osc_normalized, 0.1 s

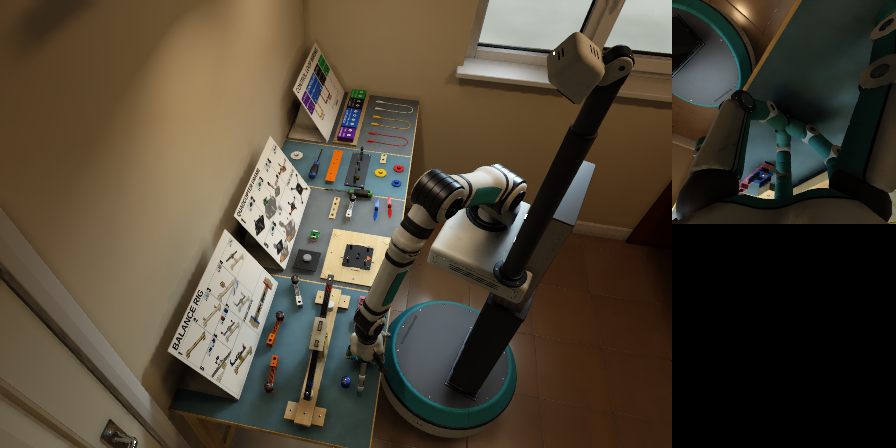R 219 466 6, 0 0 -100, 100 6 0, 1, tips 0 -8 128, 112 -36 130, 6 7 130, -6 7 130, -106 -35 135. Base. Camera -18 1058 1378, 33 -56 -76, -86 -52 1

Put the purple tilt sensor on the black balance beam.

[0.003, 0.005, 0.033, 0.000, 0.000, 0.000, 1.00, 0.000, 0.000, 0.000, 0.000, 0.000, 0.000, 0.000, 0.000, 0.000, 0.000, 0.000, 0.000, 0.000, 0.000, 0.000, 0.000, 0.000, 0.000]
